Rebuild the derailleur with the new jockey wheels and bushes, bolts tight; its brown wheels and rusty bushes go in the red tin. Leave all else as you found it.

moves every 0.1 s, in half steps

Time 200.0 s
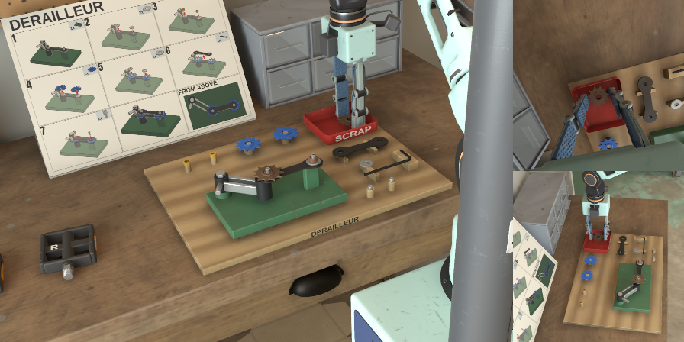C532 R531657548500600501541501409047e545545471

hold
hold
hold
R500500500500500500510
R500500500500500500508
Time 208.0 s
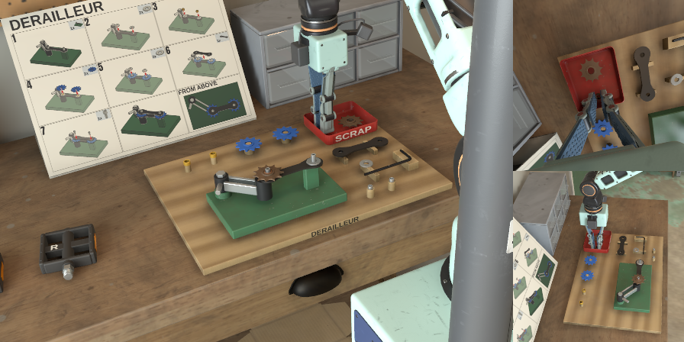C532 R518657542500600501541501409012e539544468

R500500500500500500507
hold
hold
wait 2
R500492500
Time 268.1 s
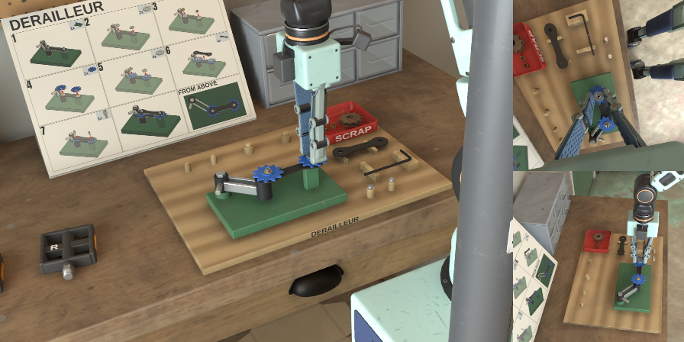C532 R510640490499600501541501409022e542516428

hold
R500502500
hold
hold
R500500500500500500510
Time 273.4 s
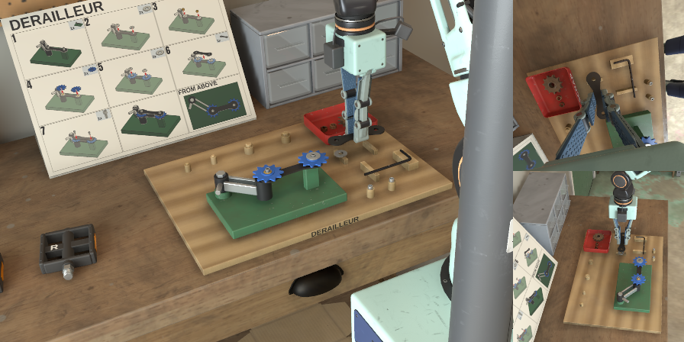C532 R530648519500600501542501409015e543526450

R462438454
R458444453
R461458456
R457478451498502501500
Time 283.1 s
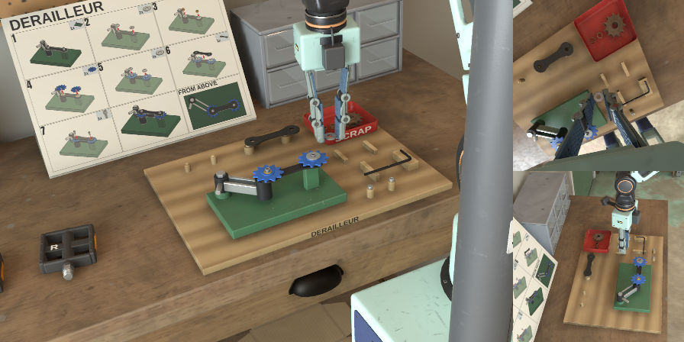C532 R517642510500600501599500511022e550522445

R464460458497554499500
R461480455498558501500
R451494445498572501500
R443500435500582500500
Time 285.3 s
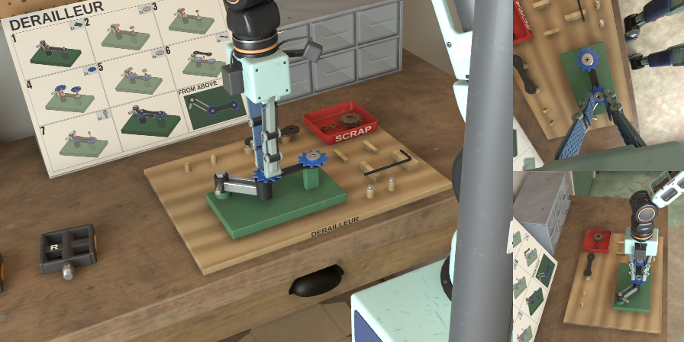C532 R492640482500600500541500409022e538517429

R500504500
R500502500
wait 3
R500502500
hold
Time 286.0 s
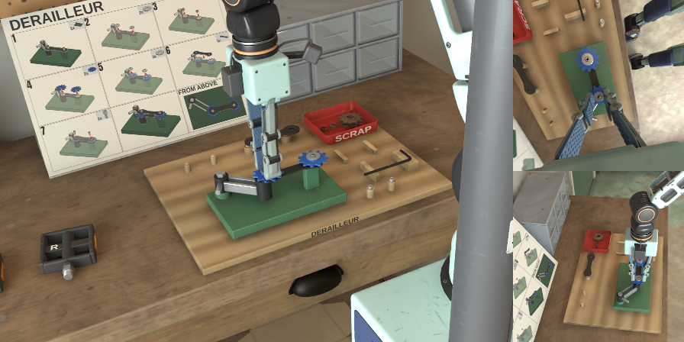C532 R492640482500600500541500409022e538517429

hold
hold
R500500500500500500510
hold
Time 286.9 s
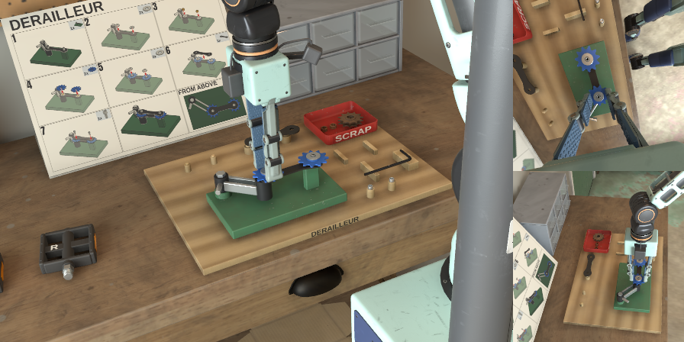C532 R492640482500600500541500409032e538517429

R501478502
R500474513
R501482532500500500497
R501498563
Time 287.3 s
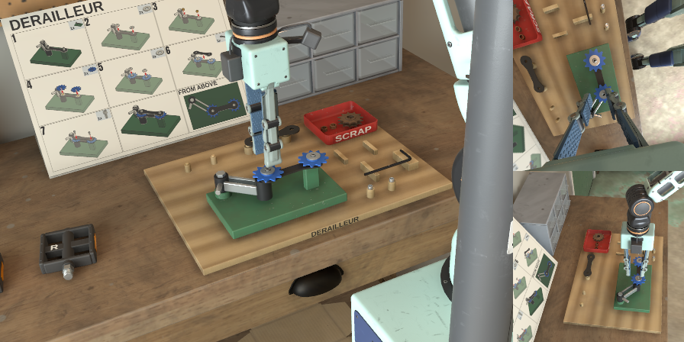C532 R492636487500600501541501409031e539517429

R502510589
R501522604
R501528604e482544576
R501532606
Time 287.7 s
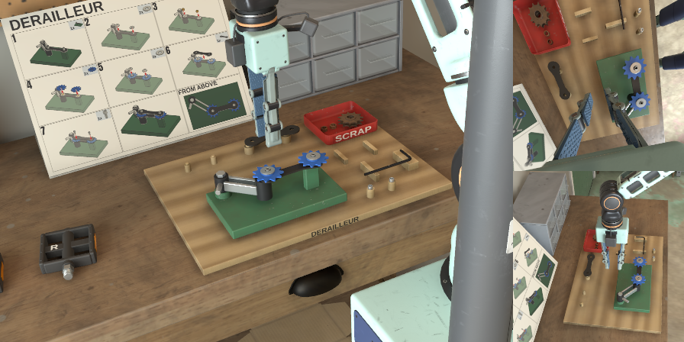C532 R493640509500600500541500409029e534525444

R501534606
R499534600
R500530589
R501520563
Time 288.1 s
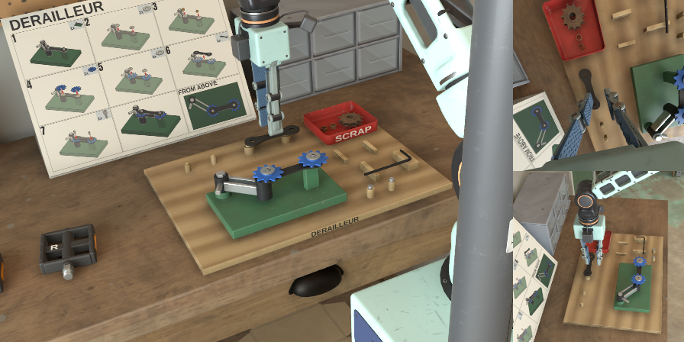C532 R493647530500600500541499409029e530538459

R501512538
R500504517
R499502504
R500500500
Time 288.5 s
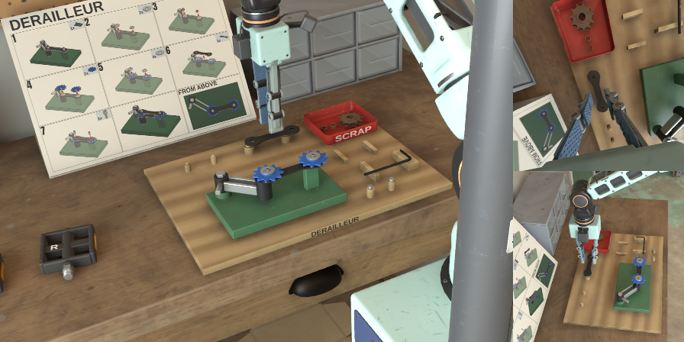C532 R493648533500600500541500409029e530542462

hold
hold
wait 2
R500512500
R501524502
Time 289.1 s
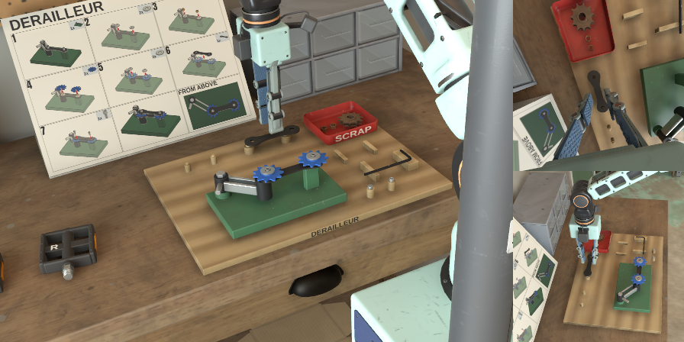C532 R493649533500600501541501409029e530542462

R501526502
R500520500
R499514498
R498508501
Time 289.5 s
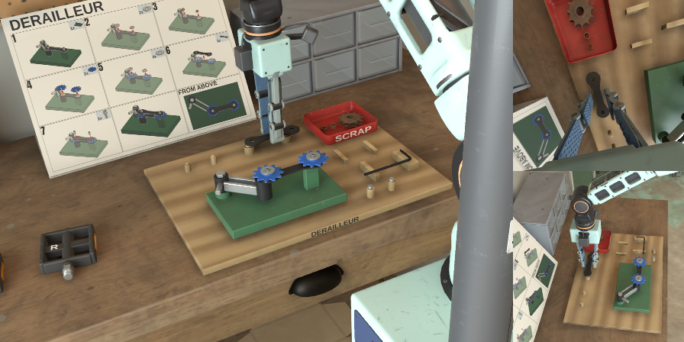C532 R493654533500600501541500409029e529544464

hold
hold
R500498500500500500480
hold
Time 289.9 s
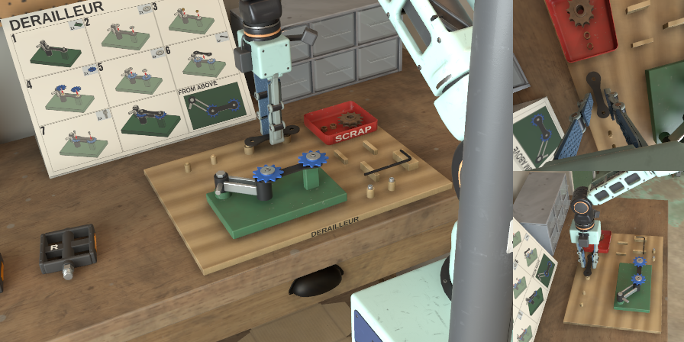C532 R493654533500600501541500409028e529544464

hold
hold
hold
hold
R500500500500500500494
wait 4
R500492500
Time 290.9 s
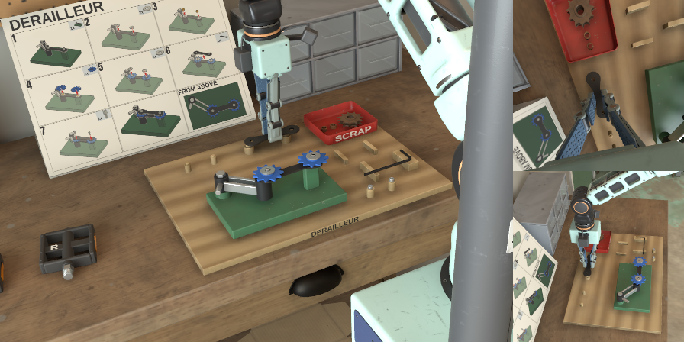C532 R493654534500600501541500409015e529544464

R501484497
R504472486
R506466468
R509458442
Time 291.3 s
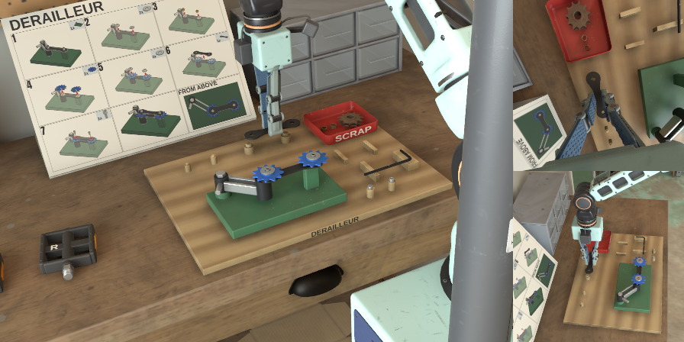C532 R494649530500600501541501409015e530539460

R514456419
R517456409
R517460405
R518470400
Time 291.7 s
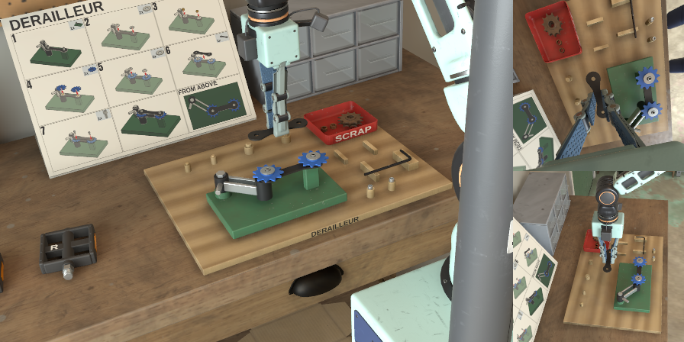C532 R497639511500600502541502409015e536525445

R517480397
R517490405
R514498419
R509502442
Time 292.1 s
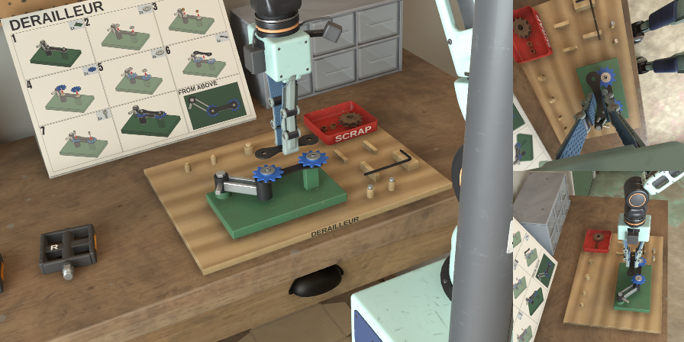C532 R500637491500600501541501409015e541517430

R505502466
R504502486
hold
hold
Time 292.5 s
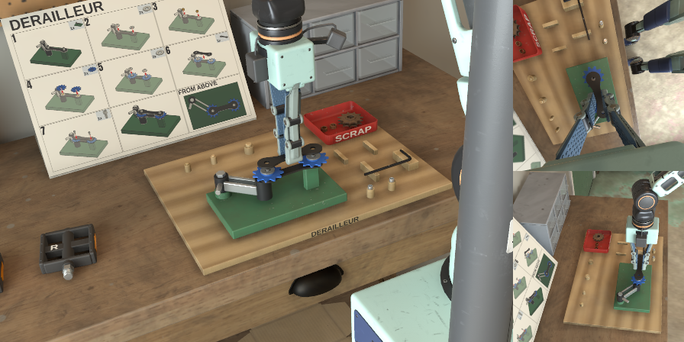C532 R501637486500600500541500409015e542515428

hold
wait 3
R500506500
R501512502
R501512502
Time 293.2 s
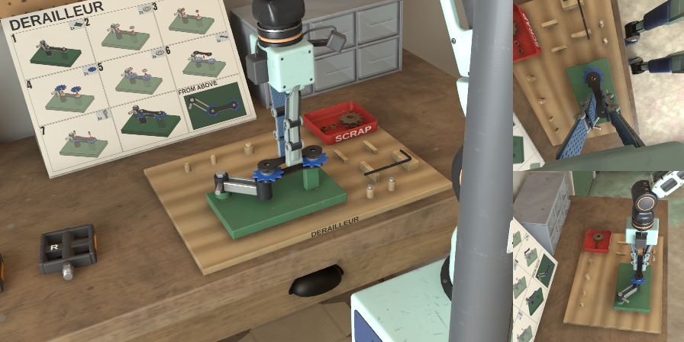C532 R501638486500600500541500409015e542516428

R500510500
R500508500
hold
R500502500
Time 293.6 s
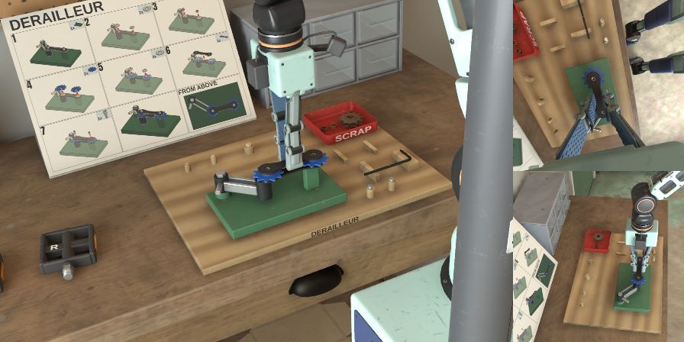C532 R501640486500600500541500409015e541516429

hold
hold
R500502500500500500513
hold
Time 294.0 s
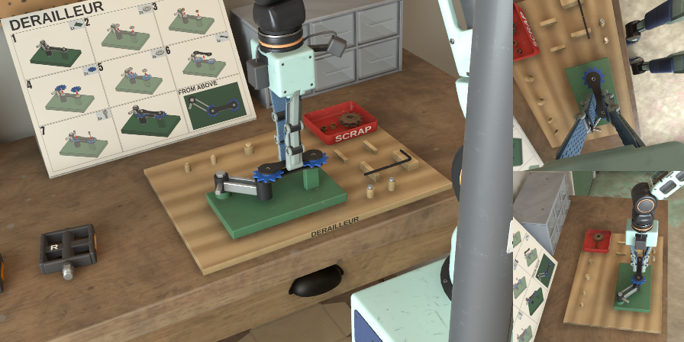C532 R501640486500600501541501409016e541516429

hold
hold
hold
hold
R500490500
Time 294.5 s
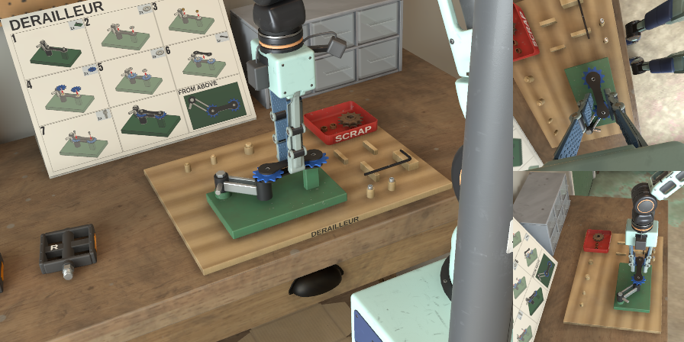C532 R501640486500600501541501409029e541516429

R502480499500498500500
R511476500500484500500
R524478502500464500487
R545488501500438500500
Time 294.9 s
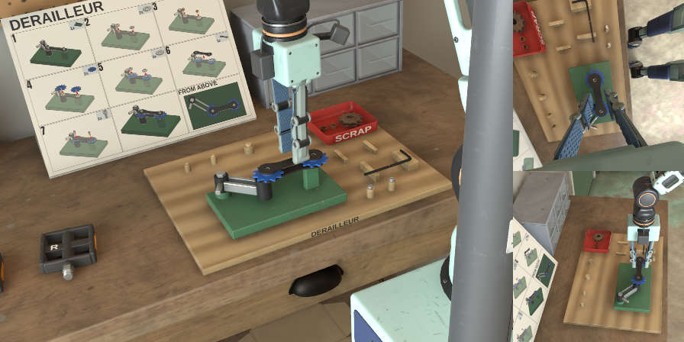C532 R504636486500600501553501415028e544515427

R559496500500416500500
R564500501500408500500
R565500503500406500500
R558500501500414500500
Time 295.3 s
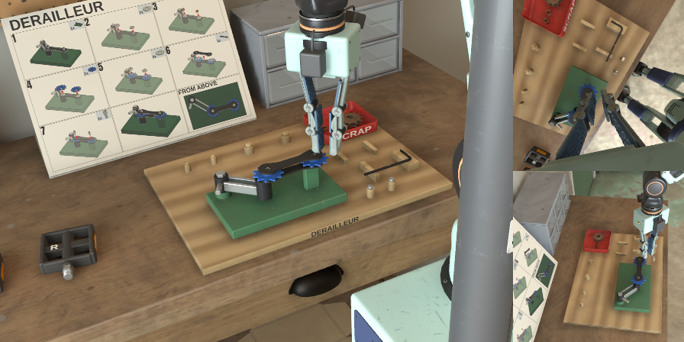C532 R517635487499600501594501467016e551513423

R551506501499424498500
R542524500499438498500
R539544501499444498500
R537556502499446498500
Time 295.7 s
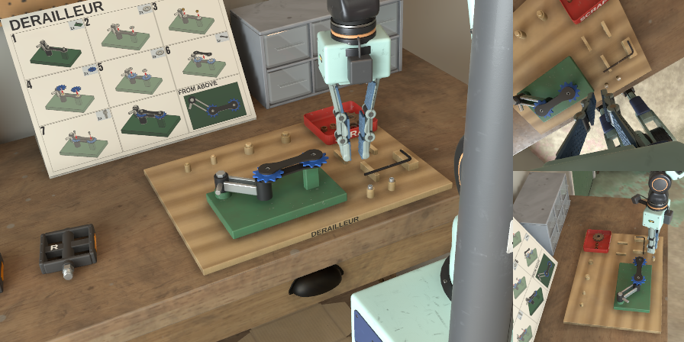C532 R528640487500600501599500517016e553513425

R534556501500450500500
R521544499500468500500
R508528499502488499500
R502514499
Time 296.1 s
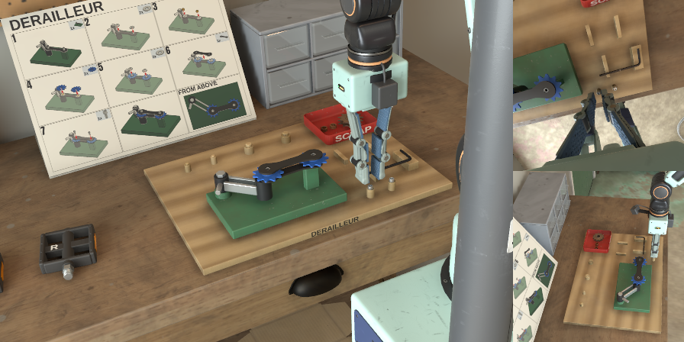C532 R533650487500600501591500541016e554515431

hold
R500500500500500500500
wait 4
R500508500
R500516500
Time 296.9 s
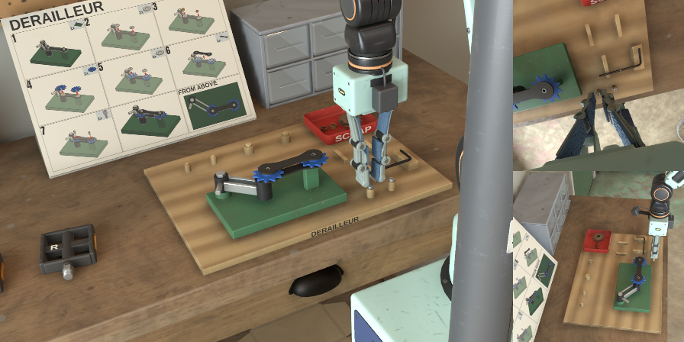C532 R533652487500600501591500541016e553515432

R501518502
R501514502e505506515
R500508500
R500504500
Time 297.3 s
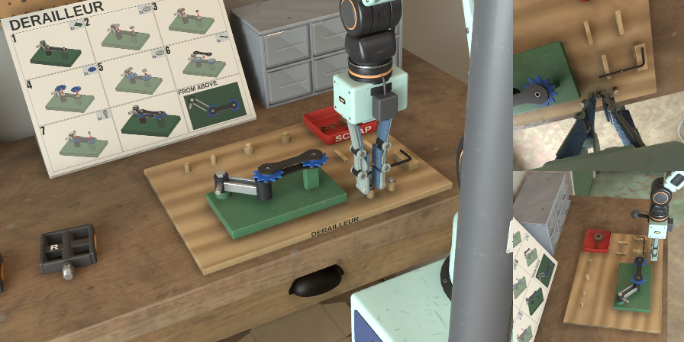C532 R533655487500600501591500541016e554516435

hold
hold
R500500500500500500485
hold
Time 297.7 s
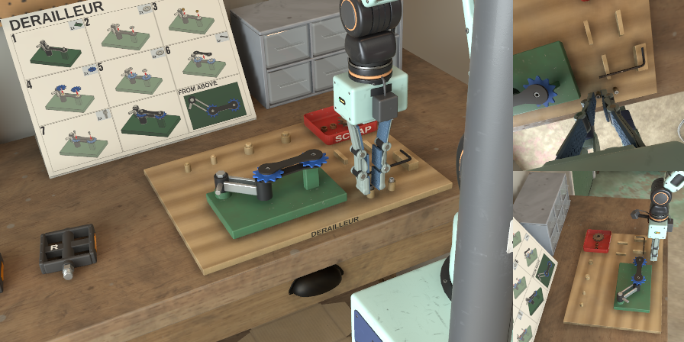C532 R533655487500600501591500541012e554516435

hold
hold
hold
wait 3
R500496500
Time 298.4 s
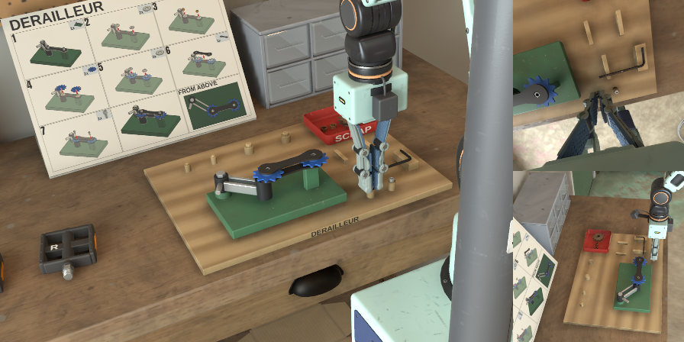C532 R533655487500600501591500541007e554516435

R500490500
R500484500
R500478500
R500464500500498500500
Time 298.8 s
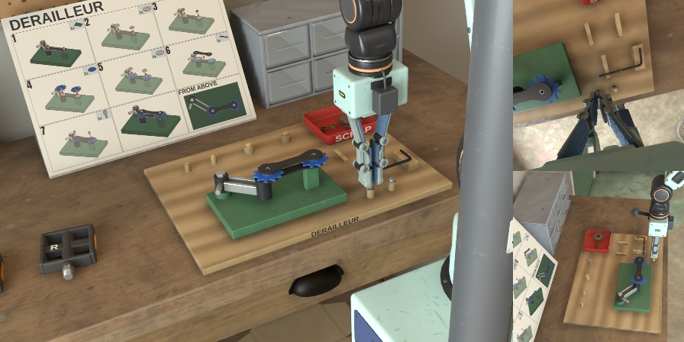C532 R533651487500600501591500541007e554515432

R496450499500490500500
R482442498500464500500
R469442496499436498500
R463448496499424498500
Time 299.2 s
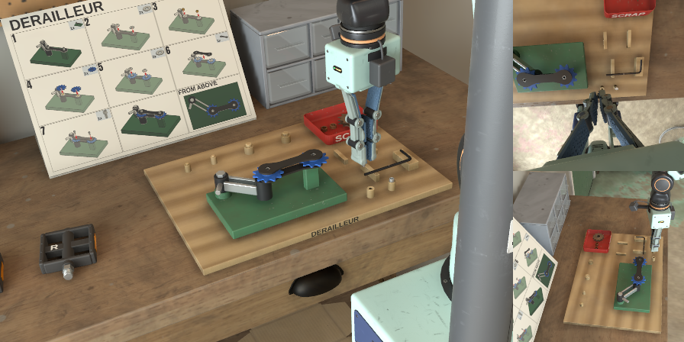C532 R529639486500600501577499564007e556512424

R462462494498424501500
R460478495498418501500
R456494494500410500500
R454500495500404500500
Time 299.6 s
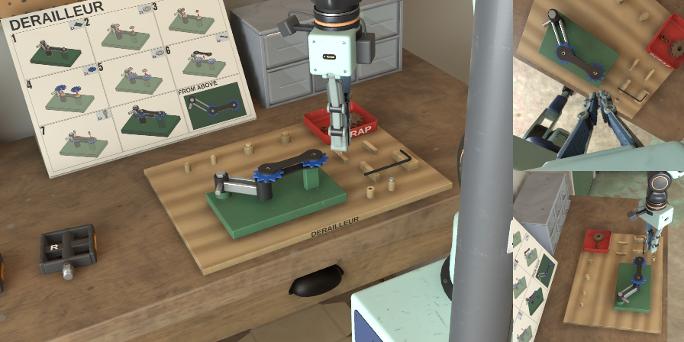C532 R520634485500600501523499597007e555512423

R456502494500406500500
R454500495499406503500
R453500493501406502500
R455500493500404500500
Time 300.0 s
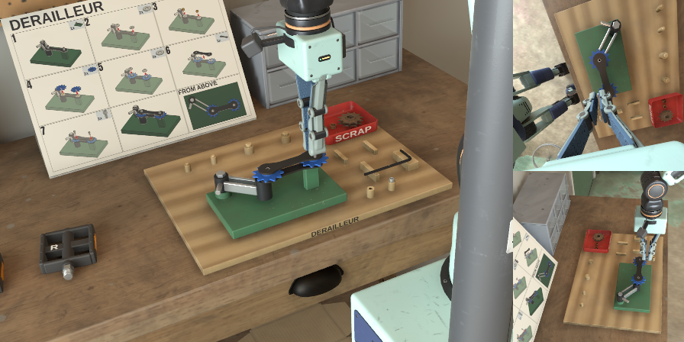C532 R510634484500600501452499588007e553513426

R454500495500406500500
R454500495500404500500
R456500494501406502500
R456500494499408503500
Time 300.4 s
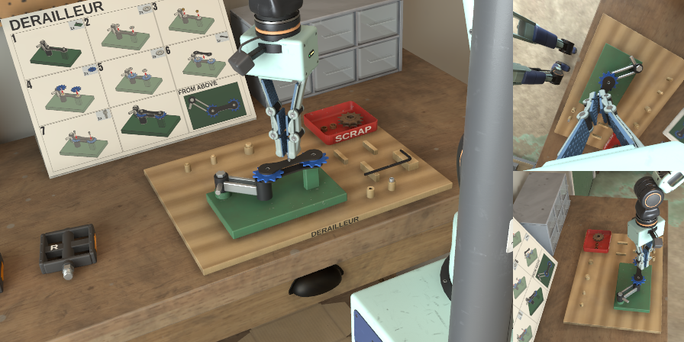C532 R500634483500600501406500534007e552515431

R458500496500412500500
R469502496500434500500
R480502497501460502500
R491502499501480502500
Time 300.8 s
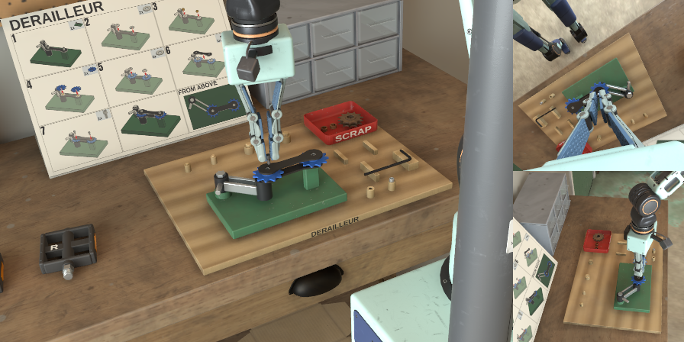C532 R492634482500600501401500484007e551517436

hold
hold
R502500499500500500500
hold
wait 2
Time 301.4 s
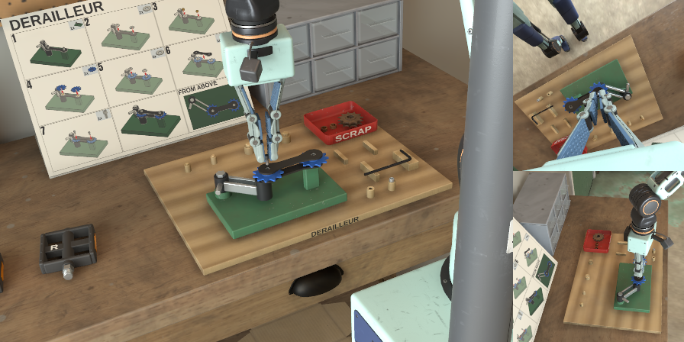C532 R492634482499600501402499481007e551517436

R500504500
R500510500
R500510500
R500508500
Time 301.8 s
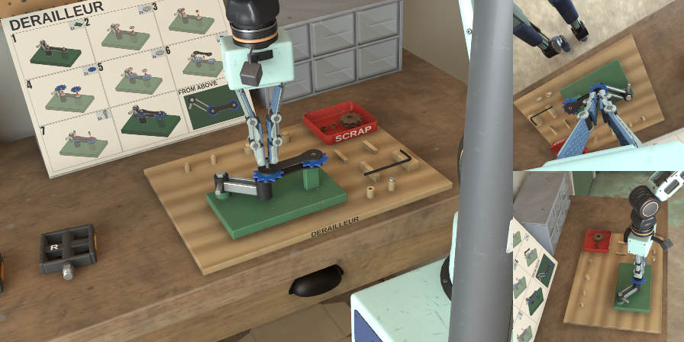C532 R492636482499600501402500481007e551517437

R499506498
R499506498
hold
hold
hold
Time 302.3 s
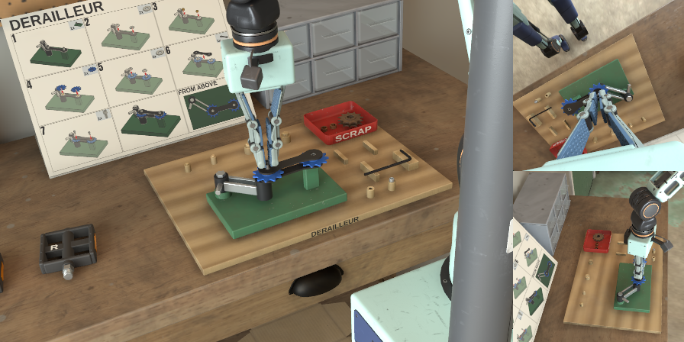C532 R492637482499600501402499481007e551518437

R500506500
R500510500
R500508500
hold
hold
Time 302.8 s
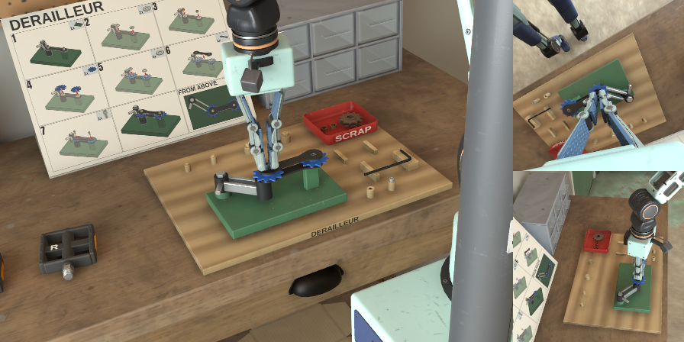C532 R492638482499600501402499481007e551518438

R501502497499550498500
R501502497499600498500
R501502497498616501500
R501502497500618500500
